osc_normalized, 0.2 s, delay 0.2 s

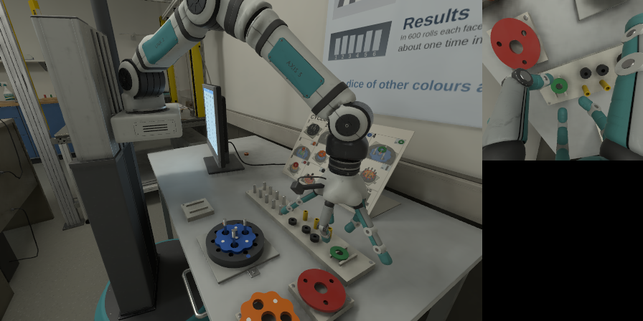R 476 -495 95, 0 0 -100, 88 47 0, 58, tips 0 -37 147, 113 -37 129, 22 29 147, -22 30 147, -113 -37 129. Base. Camera 162 -835 436, 25 90 -37, 96 -28 -3

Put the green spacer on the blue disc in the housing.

[0.009, -0.002, -0.024, -0.006, -0.005, 0.008, 0.27, 0.000, 0.000, 0.000, 0.000, 0.000, 0.000, 0.000, 0.000, 0.000, 0.000, 0.000, 0.000, 0.000, 0.000, 0.000, 0.000, 0.000, 0.000]
